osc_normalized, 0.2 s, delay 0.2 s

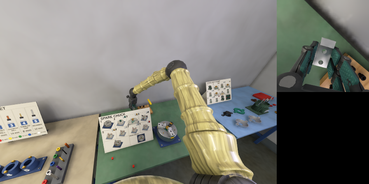R 881 -284 81, 13 4 -99, 29 -96 0, 33. Base. Camera 132 -36 832, 76 -33 -57, -40 -92 0

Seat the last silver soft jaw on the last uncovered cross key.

[-0.191, -0.160, 0.257, 0.003, 0.002, 0.278, 0.58, 0.000, 0.000, 0.000]
